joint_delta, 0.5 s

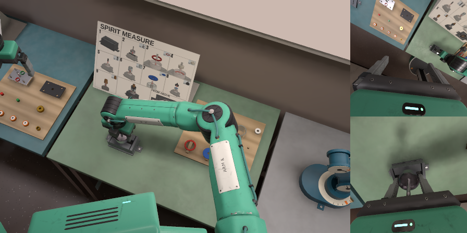R joints 79 -5 -111 68 -92 67 -85, 566 131 80, -1 1 -100, -34 -94 0, 54. L joints 103 61 -89 91 97 -101 31, 604 420 434, 1 -1 -100, 0 -100 1, 110. Torso joints 809. Base. Camera 30 -101 1326, 45 2 -89, 6 -100 0

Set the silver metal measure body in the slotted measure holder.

R481492491477489487493491 L499498500497500500499500 B500500500
